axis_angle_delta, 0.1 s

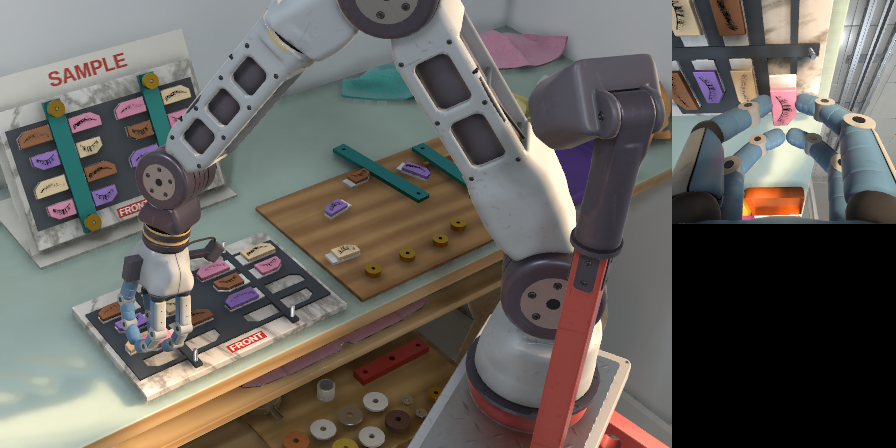R 766 192 69, 9 19 -98, -90 43 0, 19, tips 18 -17 146, 18 18 147, -18 9 143, -18 -7 143. Base. Camera 94 1056 1051, 34 -73 -59, -89 -46 5

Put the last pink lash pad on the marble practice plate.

position: 0.0 0.0 -0.1; rotation: 0.58 -0.15 -0.80 0.2; gripper: 0.5; thumb: 0.0 0.3 -0.1; index: 0.0 -0.5 -0.2; middle: 0.0 0.4 0.2; ring: 0.0 -0.5 0.2
base: 0.0 0.0 0.0
